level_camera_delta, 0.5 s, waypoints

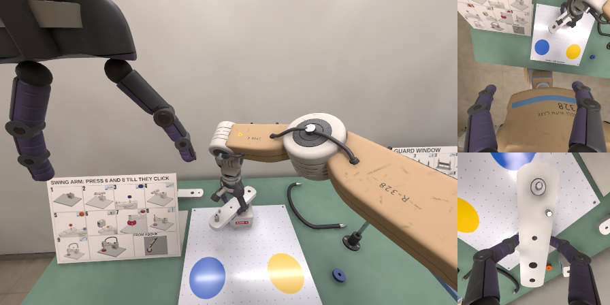R 15 522 394, 4 100 3, -73 1 69, 43, tips 0 -29 146, 0 31 146. L -121 117 150, 0 100 0, 98 0 22, 126, tips 0 75 146, 0 -74 147. Base. Camera 662, 0 58 81, 100 0 0

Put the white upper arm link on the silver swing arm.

R499503498501500501486t500524491i500464486 L500500500
